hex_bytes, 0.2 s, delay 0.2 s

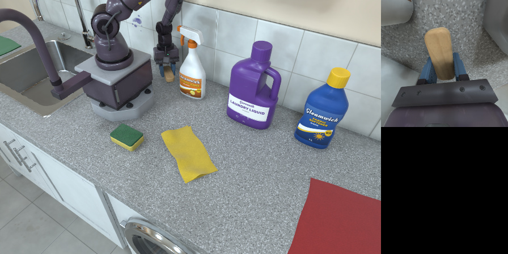R -100 634 971, 1 99 -13, -96 -2 -28, 35. Camera 671, 0 70 71, 100 1 0

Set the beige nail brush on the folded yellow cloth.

7A58CE6F86B76E875DB9D
